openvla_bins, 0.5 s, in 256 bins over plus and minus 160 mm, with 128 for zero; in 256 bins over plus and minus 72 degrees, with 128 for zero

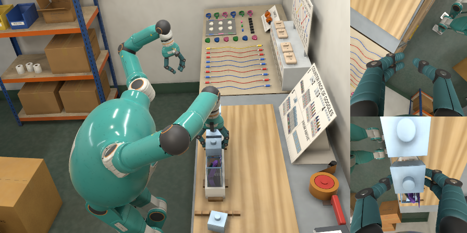R 155 111 1512, 11 80 59, 99 -4 -13, 57, tips 0 -37 145, 12 37 147, -12 37 147. L 9 -236 1885, 28 77 57, -87 45 -18, 16, tips 0 17 145, 12 -16 146, -12 -16 147. Base. Camera 1220, -11 -79 -60

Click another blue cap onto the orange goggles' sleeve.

127 123 125 128 128 128 86 128 128 128 128 128 128 128 128 128 128 128 128 128 128 128 32 128 128 128 128 128 128 128 128 128 128 128 128
